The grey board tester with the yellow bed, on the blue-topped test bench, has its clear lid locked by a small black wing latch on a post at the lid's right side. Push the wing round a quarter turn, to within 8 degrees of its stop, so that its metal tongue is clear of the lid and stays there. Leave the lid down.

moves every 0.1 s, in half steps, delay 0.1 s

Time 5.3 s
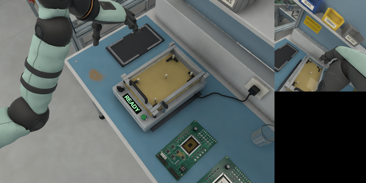C563 R476614360500600500579500561096t515488623i526605624m505606625r484606622l460602603e423625300

hold
Rt507504501i500503499m500501500
Rt537526501i501509496m500509499r500504499
Rt558557487i503525486m500522495r499514495l499505497
Rt551583467i504532477m500539482r497528485l498510493
Rt512590453i504530475m500536479r497531480l496517486
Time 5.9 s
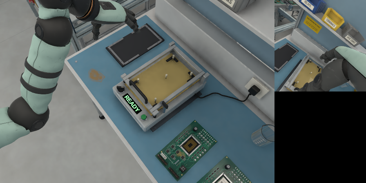C563 R476614360500600500579500561083t563523620i528620617m505622623r483615619l460604602e423625300

Rt487564463i502516485m500520487l496517484
Ri501505495m500507494r499509492l498508493
Rt487510496i500499501m500499500r500503497l499502497
Rt494494506i497475519m500474515r501490508
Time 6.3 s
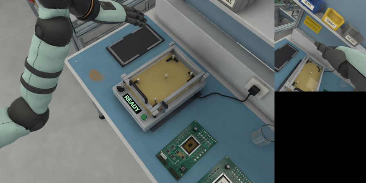C563 R476614360500600500579500561030t562600576i530640601m505650606r480641601l456620588e423625300

Rt492479512i494441528m500428516r505451520l505476515
Rt482465511i492419521m500402481r508410500l514436510
Rt470455502i493432506m500422455r507413461l516421479
Rt471463495m500464454r504448447l511444459
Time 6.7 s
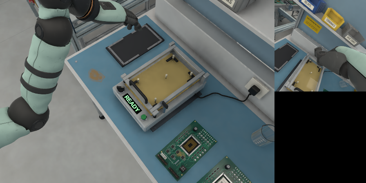C563 R476614360500600500579500561000t548577588i523574630m505561610r487571615l466576604e423625300

Rt480476493l504479464
Rt491491495i500497499
Rt492497495m500500498r500500496l500499494
R503506498503500498500t495499497l500500496
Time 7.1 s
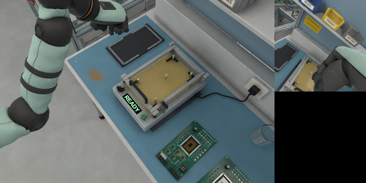C563 R476614360500600500579500561000t525545584i521548625m505543575r489540567l473537563e423625300

R509514492509498492500
R518526483516498488500t499499498
R523536475522498483500
R525544467524500477500
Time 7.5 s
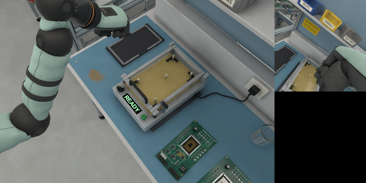C563 R479618358507599510578489561000t521544581i520547625m505544574r489541566l473537559e421636293

R526550462525502476500
R529554458524502474500
R528558456522504474500
R529564454521508472500
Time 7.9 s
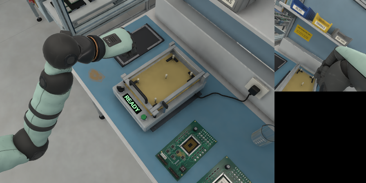C563 R486629349525593527574463556000t521544580i520547625m505544574r489541566l473537559e412655280

R532574447519512473500
R535582445516514475500
R537586449511514475500
R536590454509516476500
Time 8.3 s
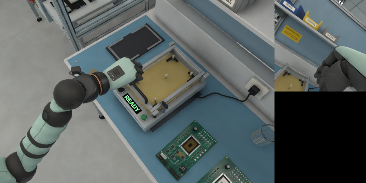C563 R494645338546582535569443544000t521544580i520547624m505544574r489541566l473537559e398669265

R534592459507516480500
R536592463506514483500
R537592467506512483500
R533590474504512484500
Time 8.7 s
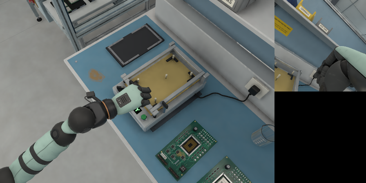C563 R503665329561572533564431533000t521544580i520547624m505544574r489541566l473537559e389674257

R530580480504510486500
R527562487504508491500
R523544491503504494500
R514524496504502495500
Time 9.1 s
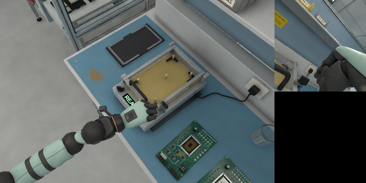C563 R509681325569566530560425527000t521544580i520547624m505544574r489541566l473537559e389675256

hold
R500502500
hold
hold
R507508517
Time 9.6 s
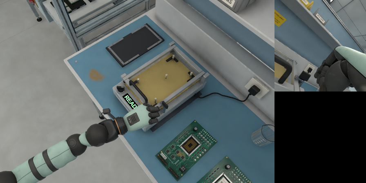C563 R511683325570564531559423525000t521544580i520547624m505544574r489541566l473537559e389674256

R516518532
R524522537
R522524531
R520516523
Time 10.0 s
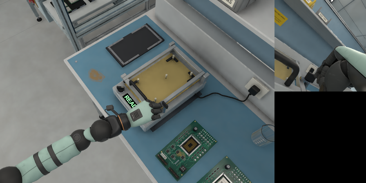C563 R515687331570564531559423525000t521544580i520547624m505544574r489541566l473537559e395671262

R515506519
R513502515
R512500514i500503501
R514500513
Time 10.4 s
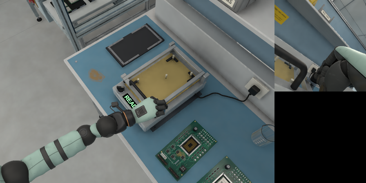C563 R518689335570564531559423525000t521544580i520542623m505544574r489541566l473537559e399669265

R515500510
R517500506i501510504
R518500503i501512505
R518498499i501513505
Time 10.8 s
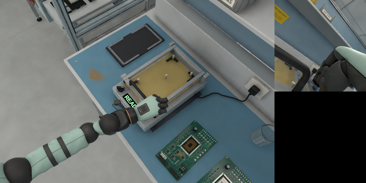C563 R520689336570564531559424526000t521544580i520541622m505544574r489541566l473537559e402667267

R517498493
hold
hold
R501494497
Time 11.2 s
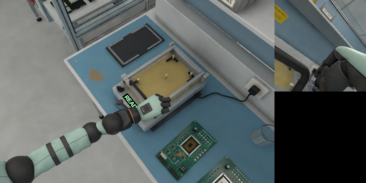C563 R522689337570564532559423526000t521544580i520548625m505544574r489541566l473537559e403666267

R492488502
R485474502
R476462498i500503501
R462450483i500499500
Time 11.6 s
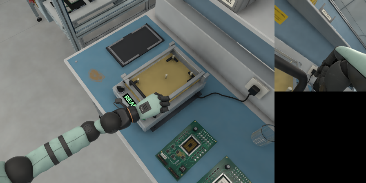C563 R520685337570564531559423525000t521544580i521550626m505544574r489541566l473537559e399668266

R452440468i500497499
R440440456
R437442451
R444454454
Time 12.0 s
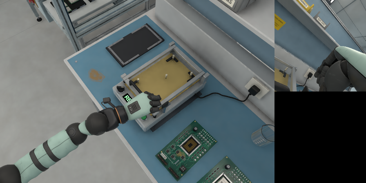C563 R508672329570564531559423525000t521544580i520548625m505544574r489541566l473537559e388675258

R456464463
R476480482
R493494495
hold
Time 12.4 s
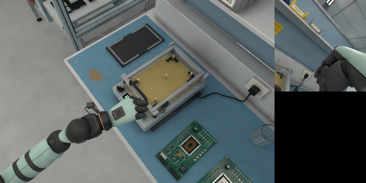C563 R500666323570564531559423525000t521544580i520548625m505544574r489541566l473537559e383677254

hold
hold
Rt499500508i501508502m500500504r500499501
Rt498493528i502527505m500503521r500498513l500498506
Rt495470542i504541503m500524542r500507537l500501527
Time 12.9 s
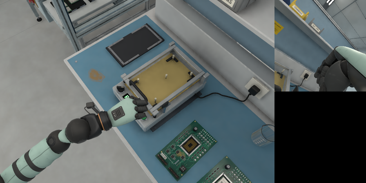C563 R500666323570564531559423525000t521544584i521551626m505543577r489540567l473537559e383677254

Rt495447534i504546498m500555545r497544554l496525546
Rt496451516i503530496m500553529r495561543l489556541
Rt499472502i502521495m500539510r496553519l488559519
Rt500489498i501512497m500518500l492538499
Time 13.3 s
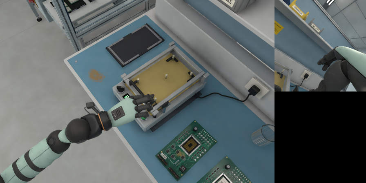C563 R500666323570564531559423525086t515495624i525596627m505594626r486586624l466573611e383677254

Rt500496499r499513498l496517494
Rl498508496
hold
Rr500502499
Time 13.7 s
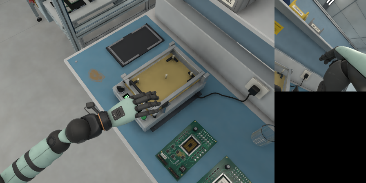C563 R500666323570564531559423525096t515488623i526605624m505606625r484605622l461600604e383677254

hold
hold
hold
hold
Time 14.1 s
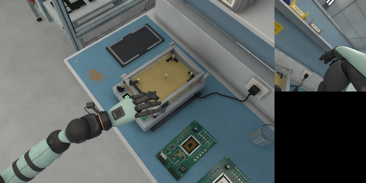C563 R500666323570564531559423525096t515488623i526606624m505606625r484606621l460601604e383677254

hold
hold
hold
hold
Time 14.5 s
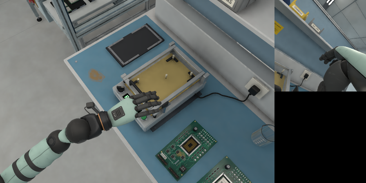C563 R500666323570564531559423525096t515488623i526606624m505606625r484606621l460601604e383677254

done
